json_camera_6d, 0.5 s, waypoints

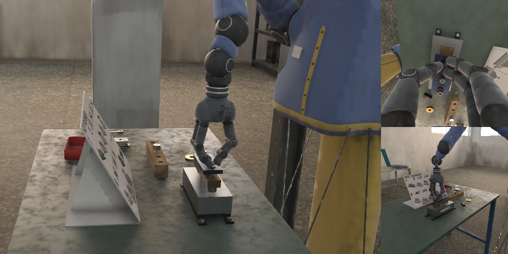R 61 87 1288, -5 96 28, -95 4 -30, 3, tips 0 -15 177, 15 13 178, -15 7 176. Base. Camera 604, 5 -96 -29
{"arm": {"position": [0.061, 0.087, 1.288], "rotation": [0.302, 0.286, -0.909, -0.952, 0.039, -0.304], "gripper": 0.003, "thumb": [0.000, -0.015, 0.177], "index": [0.015, 0.013, 0.178], "middle": [-0.015, 0.007, 0.176]}, "base": [0.000, 0.000, 0.000]}

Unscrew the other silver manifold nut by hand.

{"arm": {"position": [0.061, 0.087, 1.288], "rotation": [0.240, 0.283, -0.929, -0.969, 0.014, -0.246], "gripper": 0.016, "thumb": [0.000, -0.021, 0.177], "index": [0.015, 0.019, 0.178], "middle": [-0.015, 0.018, 0.178]}, "base": [0.000, 0.000, 0.000]}
